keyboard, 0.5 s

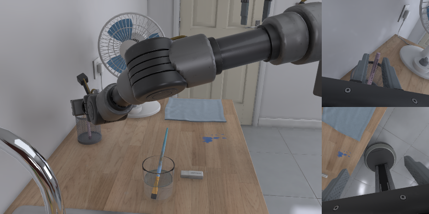R 335 130 1128, 0 100 0, 79 0 61, 110. L -248 380 944, -39 31 87, 91 0 41, 26. Camera 507, 0 38 92, 100 0 0

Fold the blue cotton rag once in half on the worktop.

R> a10 f43 w23 e18 x13 L> d50 r25 s11 k8 e1 l3
